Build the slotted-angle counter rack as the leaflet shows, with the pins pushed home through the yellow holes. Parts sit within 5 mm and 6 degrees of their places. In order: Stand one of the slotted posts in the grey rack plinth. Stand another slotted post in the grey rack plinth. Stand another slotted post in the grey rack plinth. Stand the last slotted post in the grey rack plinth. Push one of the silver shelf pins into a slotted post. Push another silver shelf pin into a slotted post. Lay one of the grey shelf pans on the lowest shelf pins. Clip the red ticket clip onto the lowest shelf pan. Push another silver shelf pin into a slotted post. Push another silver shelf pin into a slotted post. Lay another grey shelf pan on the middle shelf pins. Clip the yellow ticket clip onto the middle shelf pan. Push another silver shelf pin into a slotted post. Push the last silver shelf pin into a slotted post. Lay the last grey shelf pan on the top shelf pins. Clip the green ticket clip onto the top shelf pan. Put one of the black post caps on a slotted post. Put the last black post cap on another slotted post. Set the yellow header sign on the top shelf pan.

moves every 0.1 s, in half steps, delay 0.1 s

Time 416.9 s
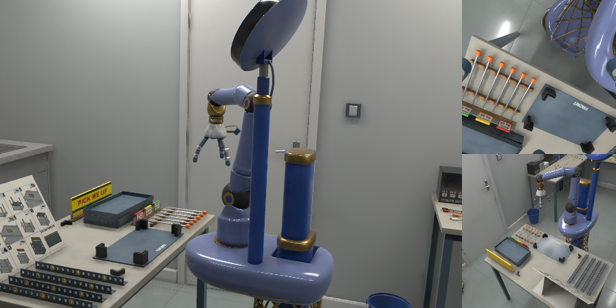C511 R487605742502600499466500406142t500418647i571541647m429541647e522538670

hold
R490500490
R475500477502500504500
R456502459502500507500
R439502443503500508500
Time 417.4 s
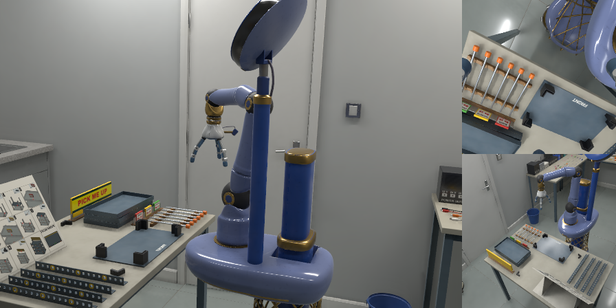C511 R483605739501600499466500406142t500418647i571541647m429541647e524539669

R428502433503498508500
R428502430502498510500
R428502430502500513500
R428502430502500513500
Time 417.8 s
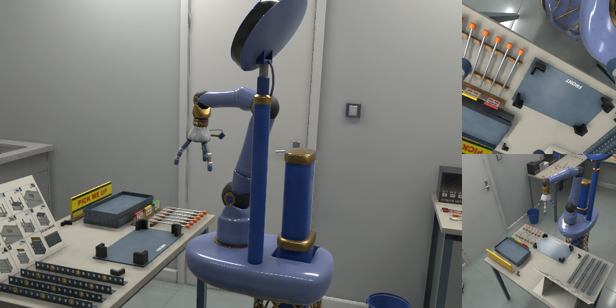C511 R467606724494600502467500406142t500418647i571541647m429541647e529540665

R426502430503498511500
R427502432502498510500
R430504432500500511500
R430506432502500513500
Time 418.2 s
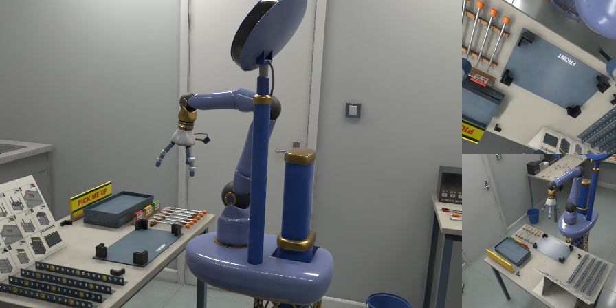C511 R451606709487599505467500406142t500418647i571541647m429541647e530541664

R430508429502498513500
R431512427500498511500
R434516424500500511500
R437518424503500511500
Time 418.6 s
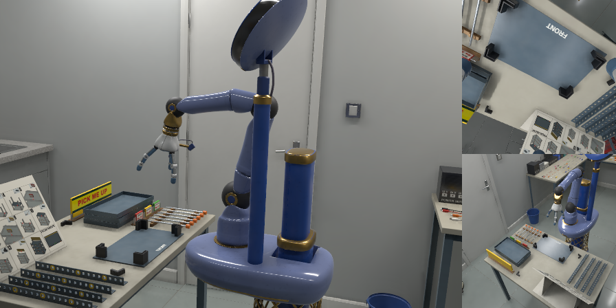C511 R434609691479597507467500406142t500418647i571541647m429541647e526540665

R437520421503498511500e470494500
R438522423500498511500
R439524424500498511500
R438526423502498510500
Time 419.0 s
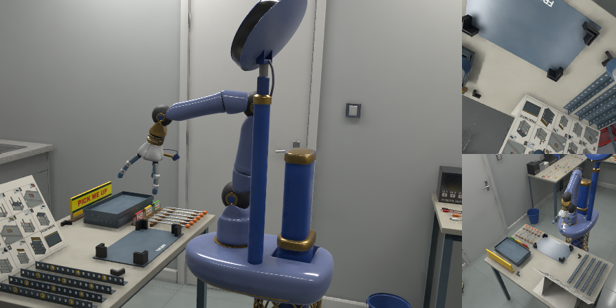C511 R422614676473596509468500405142t500418647i571541647m429541647e521538666

R437526421502500510500
R438528423503500511500
R441526423502498513500
R439524421500498511500
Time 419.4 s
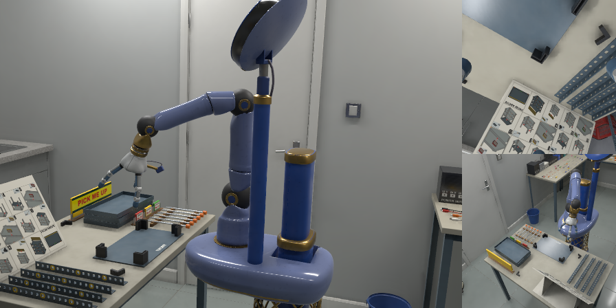C511 R409619659466593512468500405142t500418647i571541647m429541647e508537669

R441524423502498510500
R441526423502498510500
R450524434502498510500
R462518450500498508500
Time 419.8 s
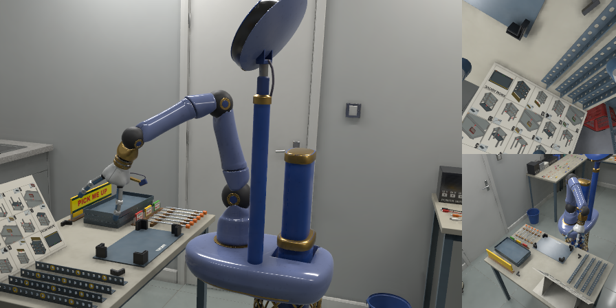C511 R395625641460591513469500405142t500418647i571541647m429541647e485540673

R476510470500500506500
R490504488
hold
hold
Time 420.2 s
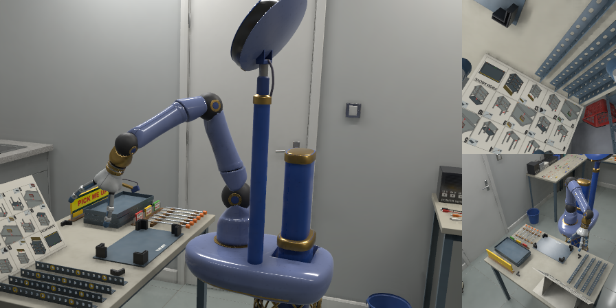C511 R392627637458590513469500405142t500418647i571541647m429541647e480541673

hold
R500504500
R504518493t500506500i495497500m505497500
R507538484t500512500i490494500m510494500
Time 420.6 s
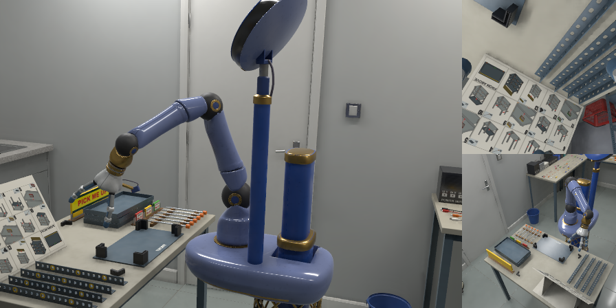C511 R392629636458590513469499405142t500419647i570540647m430540647e480542673

R512562473t500511500i490494500m510494500
R517580464t500509499i491495499m509495499
R517586461t500506500i491495500m509495500
R517586461499500501500t500505500i490495500m510495500
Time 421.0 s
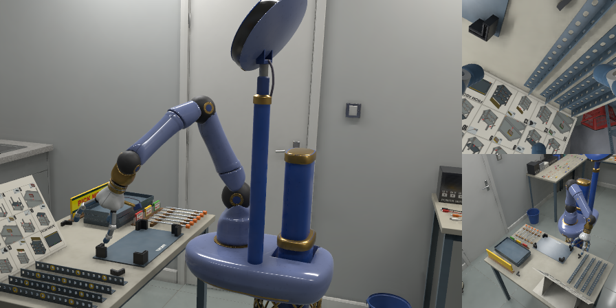C511 R395643630458590513469500405119t500432647i558534647m442534647e474544670

R517586461t500506500i490494500m510494500
R518586460t500507500i490494500m510494500
R516570468500500500500t500508500i490494500m510494500
R511548477t500508500i490494500m510494500
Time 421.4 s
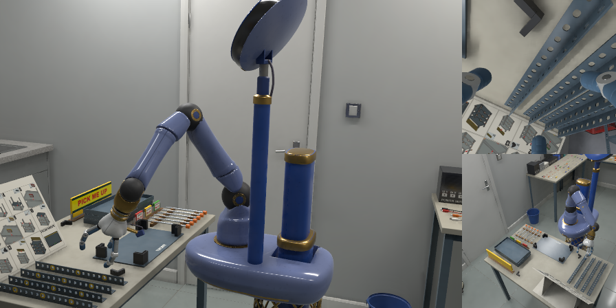C511 R399663621458590513468499405093t500441647i545526647m455526647e462552661

R505524489t500508500i490494500m510494500e483514492
Rt500508500i490494500m510494500
Rt500508500i489494500m511494500
Rt500510500i489494500m511494500
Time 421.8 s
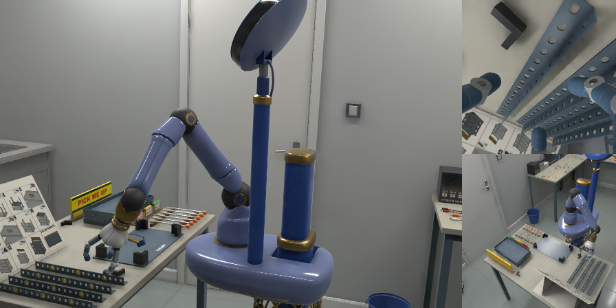C511 R400666619457589513468499405068t500451647i534519647m466519647e460553660

Rt500512500i489494500m511494500
Rt500512500i490494500m510494500
Rt500512500i495497500m505497500
Rt500512500i496497500m504497500
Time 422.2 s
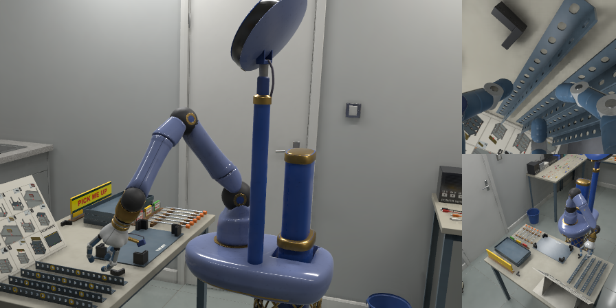C511 R400666619457590513469499405041t500465647i522513647m478513647e460553660

Rt500512500
Rt500504498i492495497m508495497
Rt500502500i498499500m502499500
R494504503t500505500i496498500m504498500
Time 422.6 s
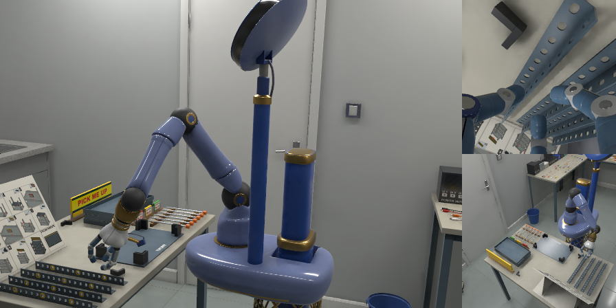C511 R400666619457590513469499405027t500474646i517509646m483509646e460553660

R487512505501500501500t500510501i498499501m502499501
R478520506500500503500t500510500i496498500m504498500
R472524507502500504500t500505500
R475520509502500504500t500505498i493496497m507496497
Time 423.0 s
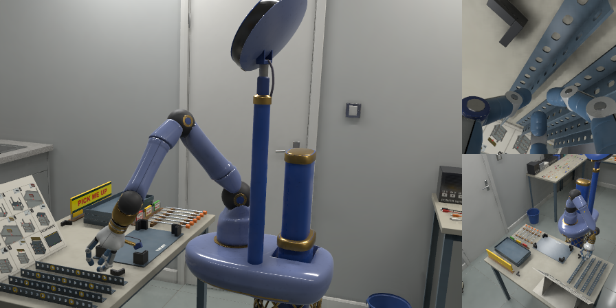C511 R395670621456589514468499405017t500484647i515508646m485508646e456556659

R480516506t500511494i484491491m516491491
R490508505t500502499i498499499m502499499
Rt500497502i504503503m496503503
hold
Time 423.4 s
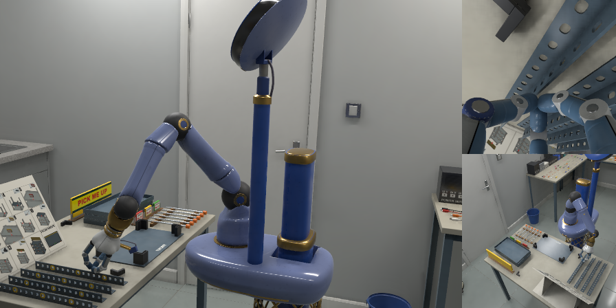C511 R393672622455588514469499405006t500488645i509505644m491505644e454558659

hold
hold
Ri501500500m499500500
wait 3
R497506500
R496512502
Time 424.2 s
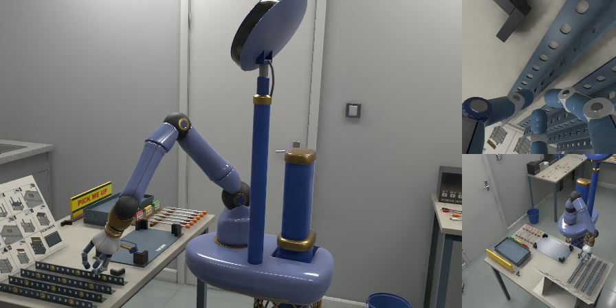C511 R393672622455588514469499405014t500485647i513508646m487508646e455558659

R494518503
R493522502
R493520502
R496514502
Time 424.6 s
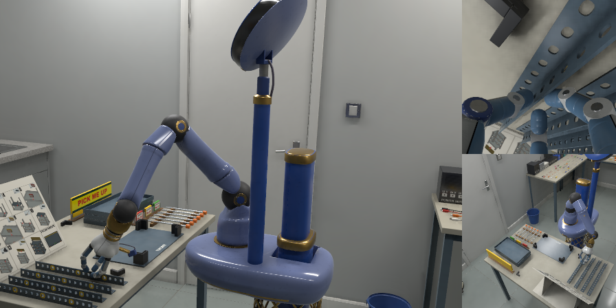C511 R391677622455588514469499405014t500485647i513508646m487508646e452561657

R499506501
hold
hold
Rt500503500i498499500m502499500
Rt500505500i496498500m504498500
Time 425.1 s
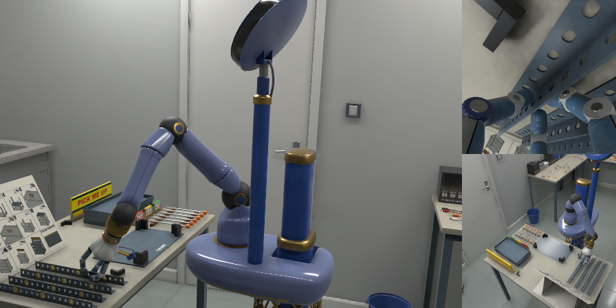C511 R391678622455588514469499405014t500485647i513507646m487507646e451561657

Rt500505500
Rt500505500i496498500m504498500
Rt500501500i496497500m504497500
Ri496497500m504497500
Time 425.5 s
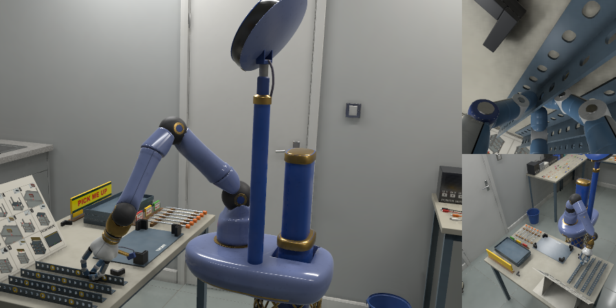C511 R391678622455588514469499405005t500490647i509506647m491506647e451561657

Rt500507496i492495495m508495495
Rt500520489i480488484m520488484
Rt500529480i470482471m530482471
Rt500530478i468481468m532481468
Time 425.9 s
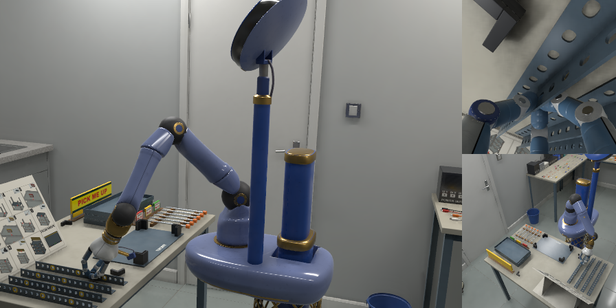C511 R391678622455588514469499405000t500491646i506504645m495504645e451561657

hold
hold
Rt500528480
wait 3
R500490500
R500484500
